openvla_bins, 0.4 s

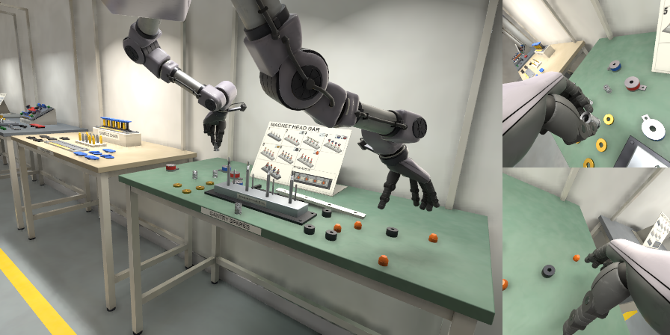R 396 97 777, -5 97 23, 97 0 23, 96, tips 15 -12 123, 26 105 124, 5 106 125, -16 106 122, -40 102 103. L -136 -100 1194, -5 97 23, 42 23 -88, 16, tips 15 -32 124, 22 -62 125, 5 -64 125, -12 -42 58, -28 -39 53. Base. Camera 1235, 5 -97 -23

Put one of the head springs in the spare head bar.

128 128 128 128 128 128 255 128 128 128 128 128 128 128 128 128 128 128 128 128 128 128 166 135 73 127 134 129 4 128 130 128 128 128 128 128 129 128 128 128 128 128 128 128 128 128 128
